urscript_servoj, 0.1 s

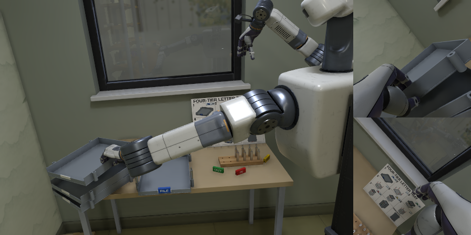R joints 95 12 -50 81 51 -112 50, 609 -46 553, 0 0 -100, 100 0 0, 96, tips 15 -12 123, 21 106 124, 4 106 125, -13 107 122, -28 104 102. L joints 28 74 -52 83 -6 -41 102, 583 639 155, 41 32 -86, -67 -53 -52, 0, tips 16 -38 124, 20 -55 125, 4 -51 125, -12 -50 122, -27 -59 109. Torso joints 755. Base. Camera -529 611 761, 90 -24 -36, -28 -96 -8
servoj([1.6609, 0.2145, -0.8781, 1.4135, 0.8963, -1.9500, 0.8687]) # right
rq_move(0) # right
set_thumb([0.015, -0.012, 0.123]) # right
set_index([0.021, 0.106, 0.124]) # right
set_middle([0.004, 0.106, 0.125]) # right
set_ring([-0.013, 0.107, 0.122]) # right
set_little([-0.028, 0.104, 0.102]) # right
servoj([0.4865, 1.2854, -0.9057, 1.4504, -0.1108, -0.7158, 1.7776]) # left
rq_move(254) # left
set_thumb([0.016, -0.038, 0.124]) # left
set_index([0.020, -0.055, 0.125]) # left
set_middle([0.004, -0.051, 0.125]) # left
set_ring([-0.012, -0.050, 0.122]) # left
set_little([-0.027, -0.059, 0.109]) # left
set_torso([0.755])
set_base([0.000, 0.000, 0.0000])

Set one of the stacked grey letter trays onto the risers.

servoj([1.6602, 0.2157, -0.8777, 1.4146, 0.8964, -1.9497, 0.8686]) # right
servoj([0.4946, 1.2372, -0.9028, 1.5820, -0.1314, -0.9482, 1.7734]) # left
rq_move(255) # left
set_thumb([0.017, -0.062, 0.113]) # left
set_index([0.020, -0.042, 0.120]) # left
set_middle([0.004, -0.046, 0.122]) # left
set_ring([-0.012, -0.047, 0.120]) # left
set_base([0.000, 0.000, 0.0001])
